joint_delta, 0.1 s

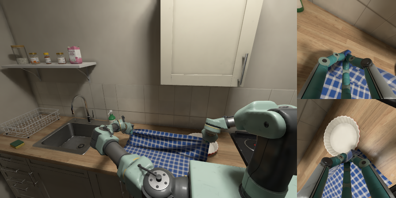R joints 106 11 -114 101 -139 86 65, 589 -17 193, 57 -6 -82, -82 -15 -55, 1, tips 0 -8 148, 2 6 148, -9 7 149. L joints 92 61 -118 60 -60 22 -62, 684 560 138, 77 -6 -64, 51 -56 66, 4, tips 0 7 147, 11 -6 147, -8 -7 147. Torso joints 484. Camera -209 175 786, 90 23 -37, 23 -97 -3

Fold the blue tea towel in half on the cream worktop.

R496506502465515470467510t500517490i482485486m520487487 L593409251498484328759498t500486492i481510489m517512488
